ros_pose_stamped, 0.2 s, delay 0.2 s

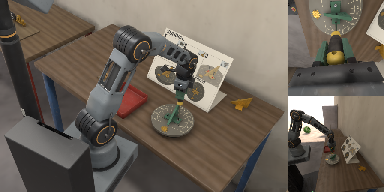R 477 -158 1058, 1 0 -100, 100 8 1, 31. Base. Camera -531 -476 1982, 66 33 -67, 47 -88 3
pose: {position: {x: 0.4768, y: -0.1581, z: 1.0584}, orientation: {x: 0.678, y: 0.735, z: 0.003, w: 0.002}}
gripper: {position: 0.0314}
base: {forward: 0.0000, left: 0.0000, turn_left: 0.000}

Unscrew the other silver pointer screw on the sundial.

pose: {position: {x: 0.4743, y: -0.1598, z: 1.0555}, orientation: {x: 0.310, y: 0.951, z: 0.000, w: 0.002}}
gripper: {position: 0.0007}
base: {forward: 0.0000, left: 0.0000, turn_left: -0.001}
